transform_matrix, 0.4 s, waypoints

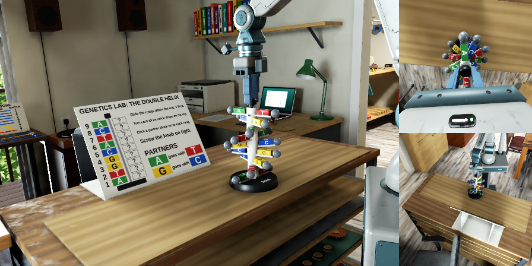R 478 -158 268, 1 -1 -100, -24 -97 0, 27. Camera 182 803 401, 43 -88 -22, -90 -43 -6
matrix: 0.971 -0.239 0.005 0.478 -0.239 -0.971 -0.006 -0.158 0.006 0.005 -1.000 0.268; gripper: 0.027

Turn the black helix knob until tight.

matrix: 0.360 -0.933 0.007 0.478 -0.933 -0.360 -0.007 -0.157 0.009 -0.004 -1.000 0.269; gripper: 0.000
